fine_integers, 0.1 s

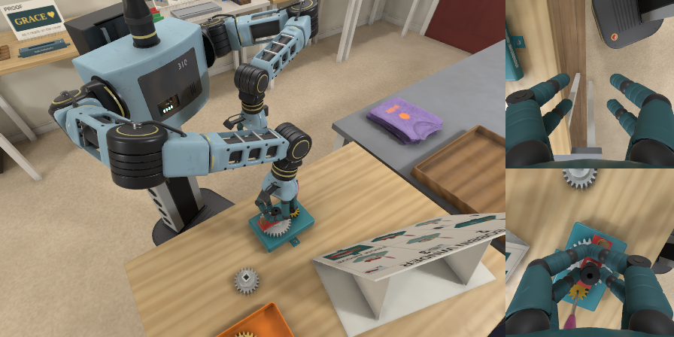R 495 -81 921, 1 -29 -96, -100 -1 0, 0, tips 18 -6 126, 19 3 125, -19 17 131, -19 -16 131. L 319 85 955, 0 0 -100, -92 39 0, 46, tips 19 31 131, 19 -31 131, -19 -31 131, -19 31 131. Base. Camera 677 -405 1531, -39 53 -75, 82 57 -3
49498,-8120,92137,20764,-20497,3141,0,1797,-647,12624,1857,263,12526,-1857,1657,13088,-1857,-1623,13102,31875,8515,95485,17336,-26181,34,4623,1858,3135,13105,1857,-3108,13104,-1857,-3093,13092,-1857,3102,13091,0,0,0

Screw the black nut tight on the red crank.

49144,-8061,92175,18395,-22404,2779,0,1818,1632,11038,1857,-2920,9590,-1857,-3068,9044,-1857,3122,8952,31876,8525,95480,17338,-26185,21,4625,1858,3222,13105,1857,-3166,13102,-1857,-3143,13091,-1857,3136,13095,-17,14,0
